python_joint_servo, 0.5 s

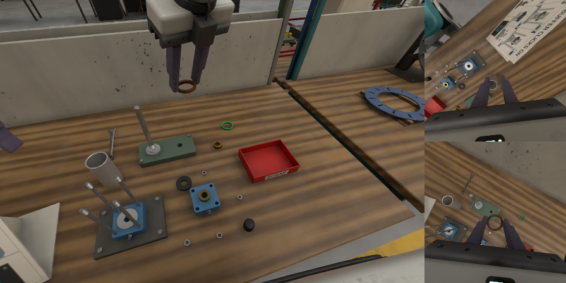R joints 117 22 -93 90 -80 82 44, 524 -31 290, 33 15 -93, 42 -91 0, 46. L joints 111 58 -83 103 107 -111 -153, 415 296 274, 0 0 -100, 38 93 0, 30. Torso joints 367. Base. Camera 147 -16 494, 66 -14 -74, -20 -98 0
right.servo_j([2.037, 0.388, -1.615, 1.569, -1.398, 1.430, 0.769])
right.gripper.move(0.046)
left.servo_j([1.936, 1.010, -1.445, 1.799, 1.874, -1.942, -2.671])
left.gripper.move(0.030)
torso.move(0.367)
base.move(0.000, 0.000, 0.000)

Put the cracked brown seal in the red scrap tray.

right.servo_j([1.969, 0.773, -1.748, 1.980, -1.563, 1.335, 0.956])
right.gripper.move(0.025)
left.servo_j([1.936, 1.009, -1.445, 1.800, 1.873, -1.943, -2.669])
